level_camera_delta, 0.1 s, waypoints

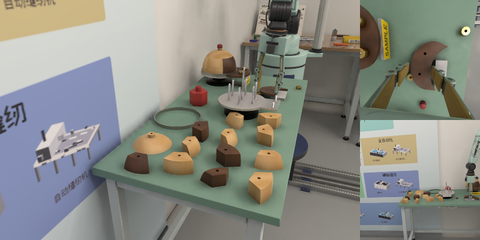R 407 471 1356, -5 100 3, 85 6 -52, 76. Base. Camera 512, -1 43 90, 100 2 0

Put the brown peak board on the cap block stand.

R500500500500500501453 B500501500
